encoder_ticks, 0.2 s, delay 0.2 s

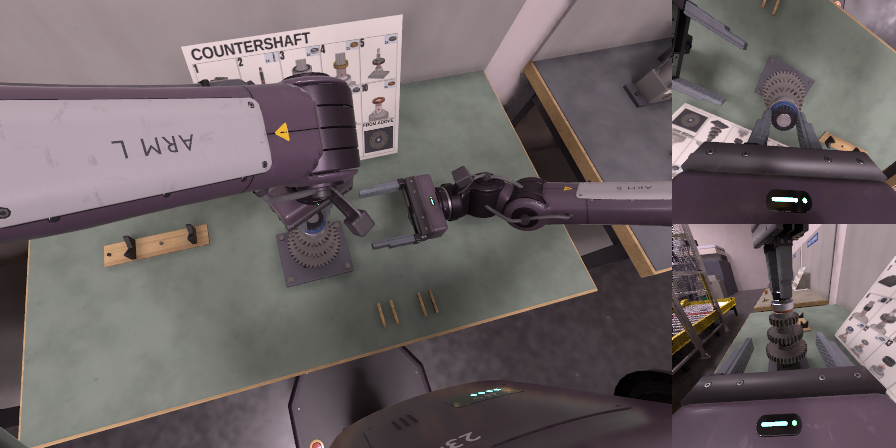R joints 73 61 -120 108 17 39 -121, 412 -43 1016, 6 99 -8, 100 -6 0, 90. L joints 136 15 -131 115 -48 29 -152, 418 64 1072, 0 0 -100, -39 92 0, 35. Torso joints 804. Base. Camera 222 103 1577, 33 -13 -94, -26 -96 5
2884,2738,680,3272,2242,2496,670,90,3590,2220,553,3361,1505,2376,315,35,804,0,0,2048

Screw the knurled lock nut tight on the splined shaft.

2884,2738,680,3272,2242,2496,670,90,3597,2215,546,3361,1515,2381,250,31,804,0,0,2048
